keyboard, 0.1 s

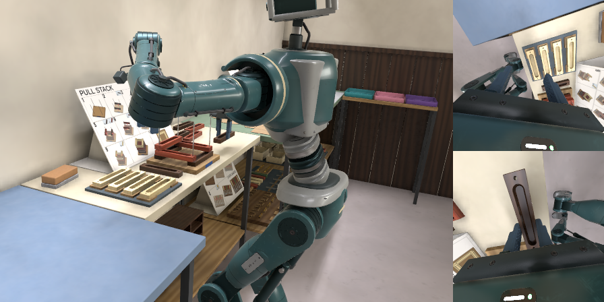R 13 422 1539, 0 100 1, 92 1 -39, 30. L -193 268 1027, 0 100 0, -61 0 79, 66. Base. Camera 493, 2 30 95, 100 -6 0

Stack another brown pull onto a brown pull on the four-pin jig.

R> x10
